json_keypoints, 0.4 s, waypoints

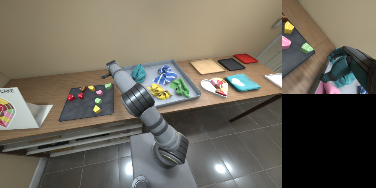R 577 245 169, -1 0 -100, 100 10 -1, 52, tips 12 7 105, 18 72 106, 3 72 106. Base. Head -10 52. Camera 14 146 678, 61 -11 -79, -17 -98 0
{"arm": {"points": [577.3, 244.8, 289.1, 540.7, 241.4, 169.3, 612.6, 248.5, 168.9], "thumb": [12.4, 7.1, 104.7], "index": [18.0, 71.7, 105.6], "middle": [3.2, 72.2, 105.7]}, "base": [0.0, 0.0, 0.000], "head": [-0.175, 0.907]}

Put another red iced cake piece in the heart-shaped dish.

{"arm": {"points": [577.4, 245.2, 288.9, 540.6, 241.8, 169.1, 612.8, 248.9, 168.7], "thumb": [12.5, 7.2, 104.6], "index": [18.0, 71.4, 105.6], "middle": [3.3, 72.4, 105.7]}, "base": [3.8, 119.5, 0.001]}
